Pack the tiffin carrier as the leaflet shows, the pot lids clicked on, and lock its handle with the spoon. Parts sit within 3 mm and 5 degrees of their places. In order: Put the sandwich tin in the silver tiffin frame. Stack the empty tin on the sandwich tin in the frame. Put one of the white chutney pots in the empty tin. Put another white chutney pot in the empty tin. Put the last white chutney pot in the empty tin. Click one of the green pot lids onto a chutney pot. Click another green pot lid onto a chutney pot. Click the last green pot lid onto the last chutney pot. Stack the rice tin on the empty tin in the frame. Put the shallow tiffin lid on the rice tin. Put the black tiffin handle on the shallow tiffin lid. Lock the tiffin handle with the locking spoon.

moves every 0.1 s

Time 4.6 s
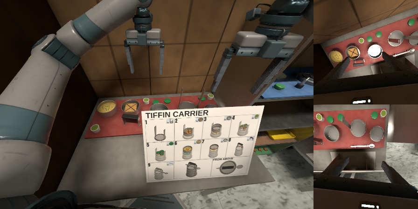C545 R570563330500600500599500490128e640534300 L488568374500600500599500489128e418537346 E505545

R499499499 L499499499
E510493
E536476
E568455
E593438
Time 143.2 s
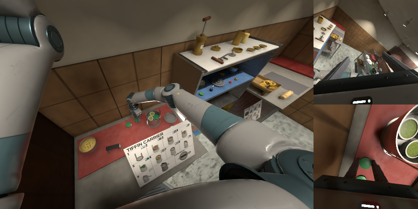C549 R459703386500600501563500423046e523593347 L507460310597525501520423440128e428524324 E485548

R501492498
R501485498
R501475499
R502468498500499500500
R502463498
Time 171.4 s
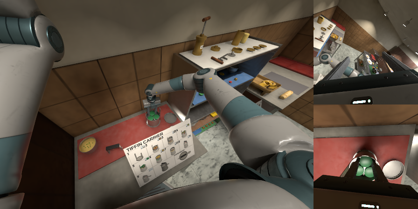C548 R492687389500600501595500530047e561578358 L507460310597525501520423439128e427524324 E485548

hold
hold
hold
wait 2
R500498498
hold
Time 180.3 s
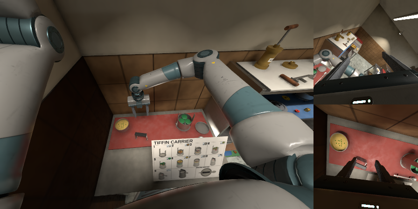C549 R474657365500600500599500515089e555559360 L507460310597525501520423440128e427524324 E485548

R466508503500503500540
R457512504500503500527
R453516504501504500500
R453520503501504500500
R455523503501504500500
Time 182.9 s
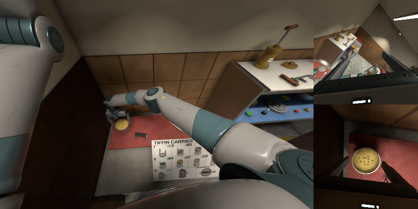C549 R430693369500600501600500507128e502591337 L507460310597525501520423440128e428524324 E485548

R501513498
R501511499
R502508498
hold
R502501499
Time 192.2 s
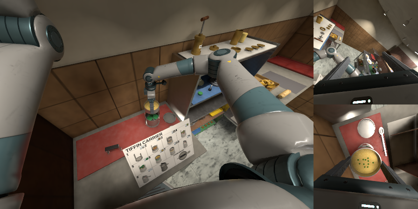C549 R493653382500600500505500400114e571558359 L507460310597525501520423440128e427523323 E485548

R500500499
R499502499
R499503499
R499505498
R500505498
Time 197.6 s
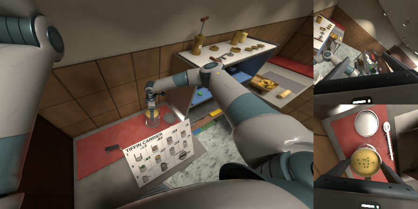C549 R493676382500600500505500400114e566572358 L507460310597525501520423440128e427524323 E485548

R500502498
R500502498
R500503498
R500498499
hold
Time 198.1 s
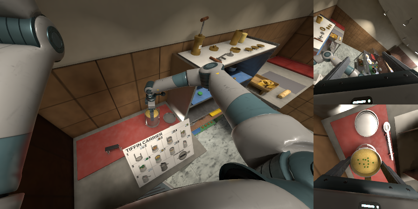C549 R493677383501600500505500400114e566572359 L507460310597525501520423439128e427524324 E485548

hold
hold
hold
R500498498
hold
hold
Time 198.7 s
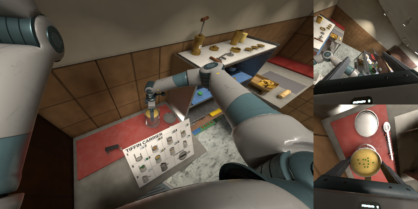C549 R493677382501600500505500400114e566572358 L507460310597525501520423440128e427524323 E485548

R500499498
hold
hold
R500500498500500500514
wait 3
R499499499
hold
hold
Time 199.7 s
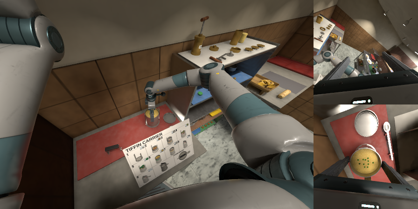C549 R493677382501600500505500400128e566572358 L507460310597525501520423440128e427524324 E485548

hold
R500490499500499500500
R501481498500498500500
R502472498500496499500
R504469498501494498500
R511470500501489496500
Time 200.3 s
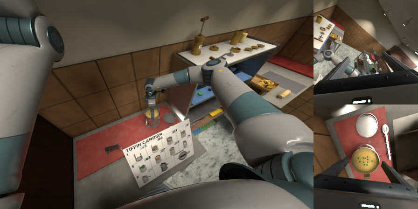C549 R494670382501600500508500400128e568568359 L507460310597525501520423440128e427524324 E485548

R519474503502485493500
R523481504502485492500
R522488504502488493500
R515494503
hold
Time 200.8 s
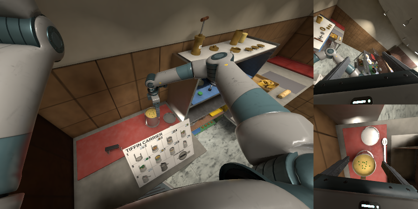C549 R501663384509600504525501403128e571561359 L507460310597525501520423440128e427524324 E485548

R502498500500499499500
hold
hold
R500499498
hold
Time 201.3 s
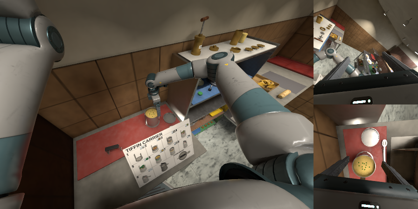C549 R502662384510599504527501404128e571561359 L507460310597525501520423440128e427524324 E485548

hold
R507500500501498499500
R515502502501496499500
R524506504501494498500
R530509505500492498500
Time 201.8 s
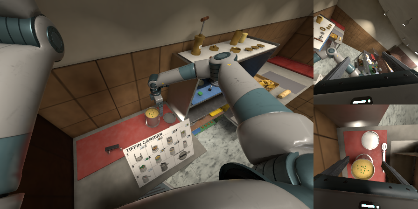C549 R506663385511599505530502405128e574561359 L507460310597525501520423440128e427524324 E485548

R534512505500491497500
R534514505501491497500e517503497
R532516505501491496500
R530517505501491497500
R528519504501493497500
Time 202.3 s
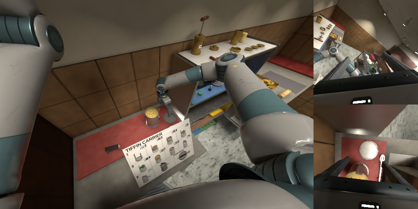C549 R521670388515599508544501410128e581562357 L507460310597525501520423440128e427523323 E485548

R527522503500495498500
R525526503
R522529502
R516531502
R510533501501500500500
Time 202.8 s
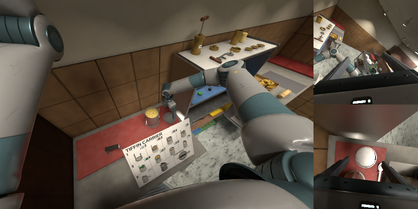C549 R529680389516598508547500412128e586568355 L507460310597525501520423440128e427523323 E485548

R505534501
R502534500
R500529499
R499522499
R499513498
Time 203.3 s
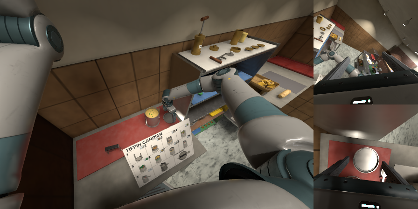C549 R531694390516598508547500412128e583577355 L507460310597525501520423440128e427523323 E485548

hold
hold
hold
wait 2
R500500498
R500502498
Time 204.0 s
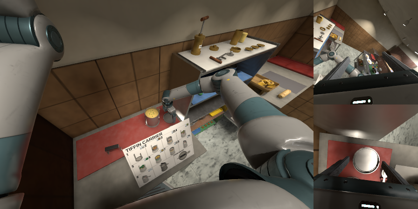C549 R531696390516598509547500412128e583578354 L507460310597525501520423440128e427523323 E485548

R500504498
R500505498
R500506498
R500506498
R500506498
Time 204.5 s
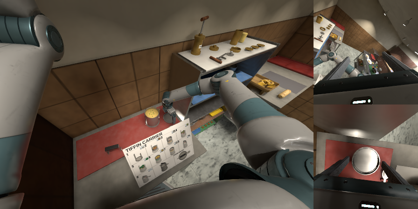C549 R531698389516598509547500412128e582580354 L507460310597525501520423440128e427523323 E485548

R499506498e493504500
R499506498
R499506498
R500505498
R500503498
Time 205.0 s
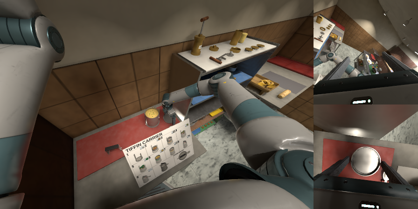C549 R531702389516598508547500412128e581582354 L507460310597525501520423440128e427524324 E485548

hold
hold
R500499499
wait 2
R500499499500500500476
hold
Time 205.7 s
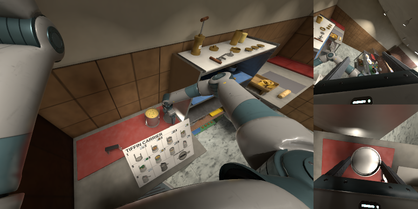C549 R531702389516598509547500412113e581582354 L507460310597525501520423440128e427524324 E485548

hold
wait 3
R499491498
R498482498
R497470499
R497463498
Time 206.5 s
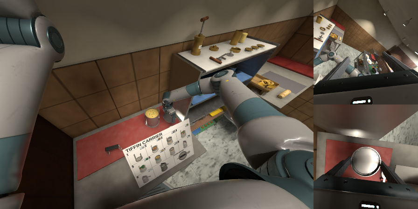C549 R531698389515598509547500412113e582579354 L507460310597525501520423440128e427524324 E485548

R497458498
R497457497
R496456497
R496455497e503472503
R495451497
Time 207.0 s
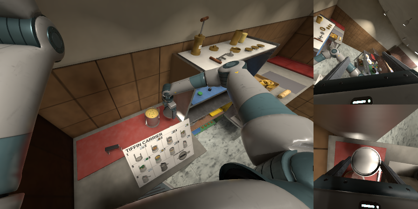C549 R530679388515598509547501412113e587569355 L507460310597525501520423440128e427524324 E485548

R493448497
R492450497
R490455498
R489467497
R487479497
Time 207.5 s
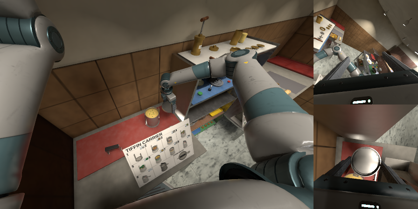C549 R526661388515598509547500412113e588557355 L507460310597525501520423440128e427524324 E485548

R480489496
R472495495
R462497493
R456499492
R452499490e454503508
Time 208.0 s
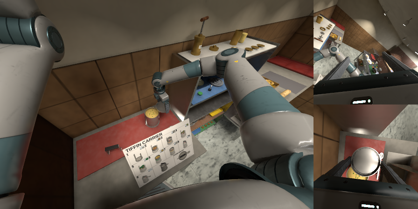C549 R513659386516598508547500412113e578557358 L507460310597525501520423440128e427524324 E485548

R451499489
R453500489
R457502490
R465504492
R474505494
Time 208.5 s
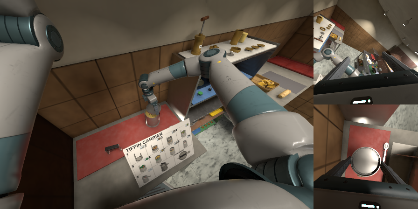C549 R495660383516598508547500412113e562558360 L507460310597525501520423440128e428523323 E485548

R485503496
hold
hold
hold
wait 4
R500500499
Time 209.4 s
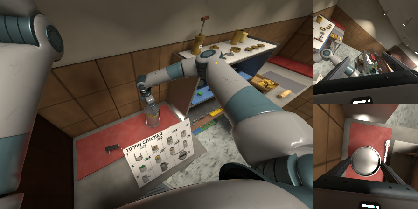C549 R493661382516598508547500412113e558559360 L507460310597525501520423440128e427523323 E485548

R500501499
R500503499
R500504499
R500504499
R500503499
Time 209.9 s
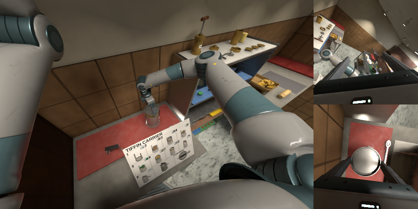C549 R493663382516598508547500412113e558560360 L507460310597525501520423440128e427523323 E485548

R501503499
R501503499
R500504499
R500504499
R500504498
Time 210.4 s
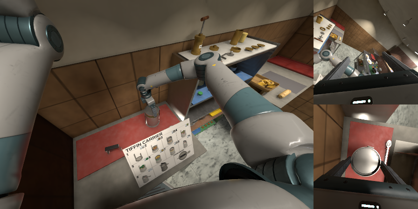C549 R493665383516598508547500412113e558562360 L507460310597525501520423440128e427523323 E485548

R500504498
R500504498
R500504499
R500504499
R500503499
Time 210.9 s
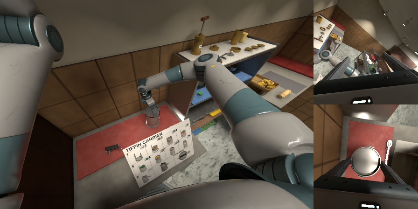C549 R493667382516598508547500412113e558563360 L507460310597525501520423440128e427523323 E485548

R499503499
hold
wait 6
R500499499
R501500499
R501501499
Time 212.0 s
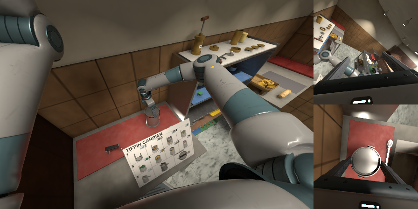C549 R493668383516598508547500412113e557564359 L507460310597525501520423440128e427523323 E485548

R501502499
R500502498
R500502498
R500502498
R500502498
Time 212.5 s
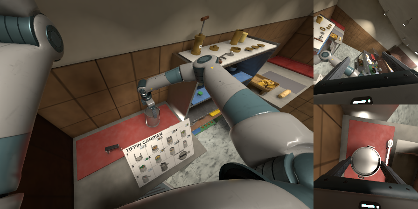C549 R493669382516598508547500412113e557565359 L507460310597525501520423440128e427523323 E485548

R500502498
R500502499
R500502499
R500502499
R500502498
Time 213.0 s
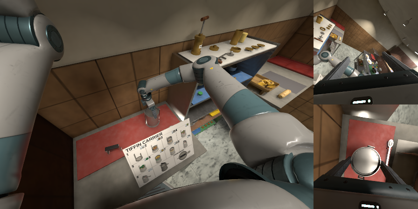C549 R493670383516598509547500412113e557565359 L507460310597525501520423440128e427523323 E485548

R500503498
R500499499
hold
hold
hold
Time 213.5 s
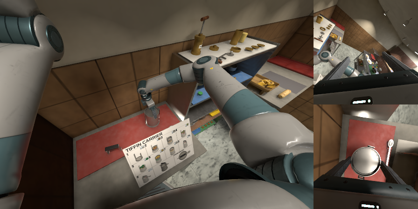C549 R493670383515598509547501412113e557565359 L507460310597525501520423440128e427523324 E485548

hold
hold
R500499498500500500515
hold
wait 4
R500489498
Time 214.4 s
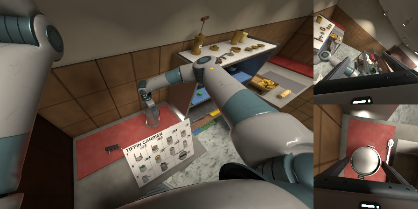C549 R493670382515598509547500412128e557565359 L507460310597525501520423440128e427523323 E485548

R498479497
R490472494499502503500
R483472490497504505500
R477479486496506507500
R477487485496505507500
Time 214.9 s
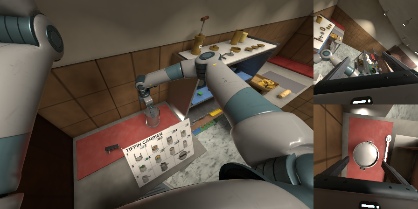C549 R487661379510599505543500410128e558561360 L507460310597525501520423440128e427523324 E485548

R482493488498504505500
hold
hold
hold
hold
R493500493499500501460
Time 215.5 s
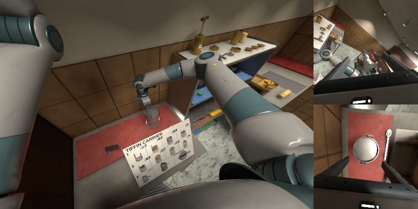C549 R484660377507600504540501408128e557561360 L507460310597525501520423440128e427523323 E485548

R484500486499501502460
R472500477499502503460
R465500470498503504462
R461501466498503504500
R460501465498503504500
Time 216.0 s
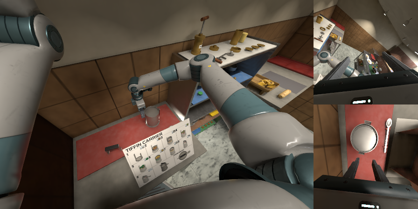C549 R473660369503600501538500407050e551563359 L507460310597525501520423440128e427523323 E485548

R461500464499503503500e466506496
R461500463e465503495
R462502461500502501500
R462505460500502500500
R462508459500502500500
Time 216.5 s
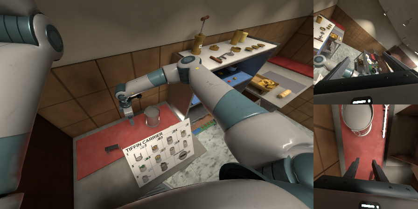C549 R457661354501600500534500406050e537565357 L507459310597525501520423440128e428523323 E485548

R461510459500502500500
R462512459500502500500
R463513460500502500500
R465514461500502501500
R468516461500502501500
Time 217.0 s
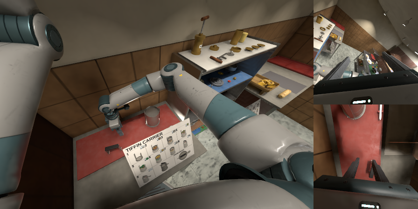C549 R441667338501600500531500405050e519570352 L507459310597525501520423440128e428523323 E485548

R470517463
R473520465500502500500
R475524468
R478527472
R482527478
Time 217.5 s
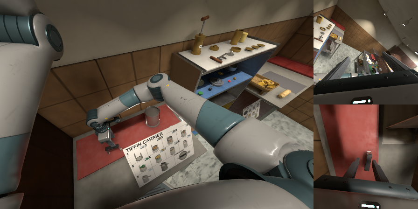C549 R430676324502600500529499404050e506578344 L507459310597525501520423440128e428523324 E485548

R488523484
R494514490
hold
hold
hold
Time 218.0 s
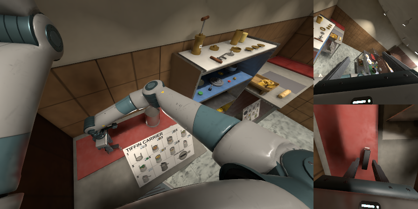C549 R426682320501600500529500404050e502583340 L507459310597525501520423440128e428523324 E485548

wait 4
R502499500
hold
hold
hold
R501502499
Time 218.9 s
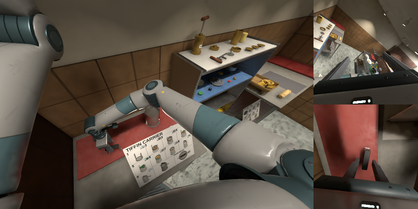C549 R426682320501600500529500404050e502583340 L507459310597525501520423440128e428523324 E485548

R501505499500501501500
R501510499
R501512499
R501515499500501500500
R501515498
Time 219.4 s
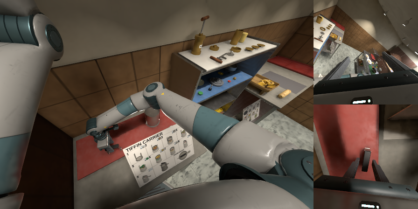C549 R426686320501600500528500404050e502586339 L507459310597525501520423440128e428523324 E485548

R501513498
R501509499
R502505499
R502502499
hold
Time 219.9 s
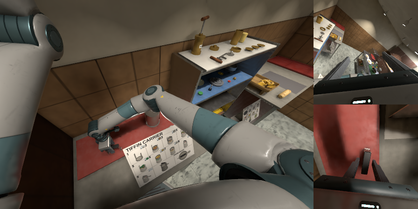C549 R426690320501600500528500404050e502589338 L507459310597525501520423440128e428523324 E485548

hold
hold
R501499499501500500494
hold
R501499499500500500494
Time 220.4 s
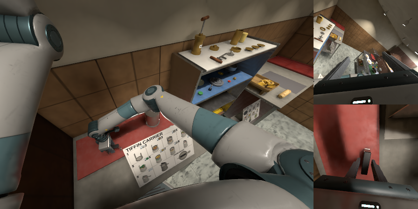C549 R426690320501600501528500404038e502588338 L507459310597525501520423440128e428523324 E485548

hold
R501499499500500500494
hold
R501499499500500500494
hold
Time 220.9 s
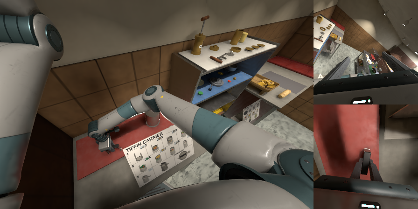C549 R426690320501600500528500404026e501589338 L507459310597525501520423440128e428523324 E485548

R501499500500500501494
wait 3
R501499499500500500494
hold
R501499499
hold
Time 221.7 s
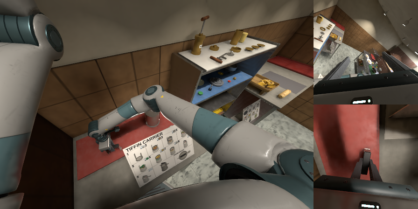C549 R426690320501600500528500404024e502589338 L507459310597525501520423440128e428523324 E485548

hold
R501490500
R501479501
R503466502
R507458503
R510456505
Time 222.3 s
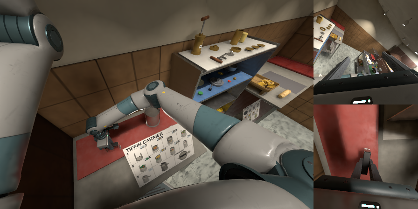C549 R427682321500600500528500404024e503583341 L507459310597525501520423440128e428523324 E485548

R513460508500499500500
R516464512e516473515
R520468516
R524470519
R528472522500499499500
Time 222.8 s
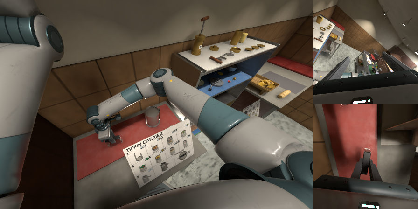C549 R434667326500600501529501404024e511572348 L507460310597525501520423440128e428524324 E485548

R533472524
R536472526
R539473529
R540474533500499500500
R542476534
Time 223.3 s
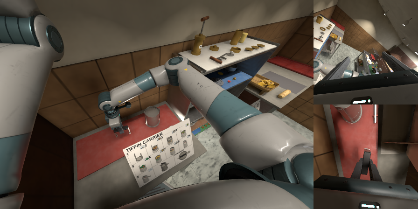C549 R448656338500600501530501405024e527563355 L507460310597525501520423440128e428524324 E485548

R543479535
R542481535
R541483534500499499500
R539487534
R538491534
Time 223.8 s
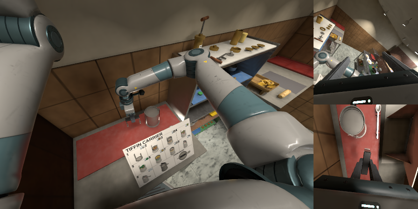C549 R465649352500600501531501405024e546557359 L507460310597525501520423440128e427523324 E485548

R536495535
R536497536500499500500e535497502
R537499538e535499501
R538500540e534500500
R537500540e530501499
